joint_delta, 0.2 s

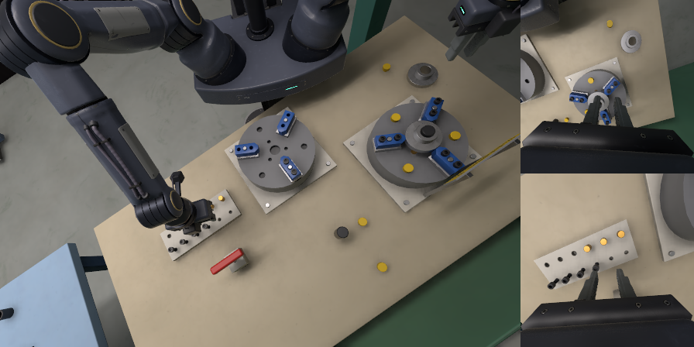R joints 3 47 -5 89 -24 44 3, 521 -249 105, 0 1 -100, -13 99 1, 34. L joints 26 -4 -1 113 -20 63 -20, 303 398 292, 0 -1 -100, 0 100 -1, 24. Torso joints 588. Base. Camera 638 22 763, -31 -14 -94, 13 97 -19

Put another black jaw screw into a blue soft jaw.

R560534532470463490345500 L500500500500499500500500 B500500500
